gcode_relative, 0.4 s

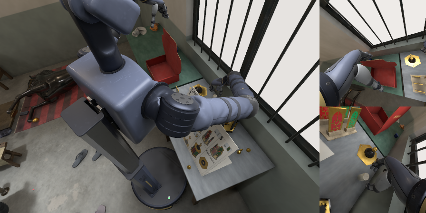R 611 -117 899, 7 -8 -99, 24 97 -7, 47, tips 15 16 125, 24 78 125, 6 78 126, -10 40 66, -21 39 59. L 511 242 1351, 0 0 -100, -100 0 0, 96, tips 15 12 123, 21 -106 124, 4 -106 125, -13 -107 122, -28 -104 102. Base. Camera -107 -386 1733, 37 48 -79, 66 -74 -14

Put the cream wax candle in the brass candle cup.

T1 G91 G1 X0.5 Y1.3 Z-19.8 A0.0 B0.0 C0.0 S47.4
